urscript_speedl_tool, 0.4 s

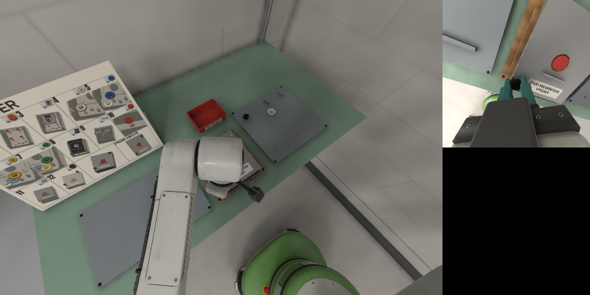R 5 483 108, 1 100 2, 38 -2 93, 21. Base. Head -34 64. Camera 540, 0 90 44, 100 0 0

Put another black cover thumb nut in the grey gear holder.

speedl(in_tool([0.000, 0.000, -0.002, -0.02, 0.01, -1.48]), a=5)
rq_move(208)
set_base([0.000, 0.000, 0.000])
set_head([0.00, 0.00])
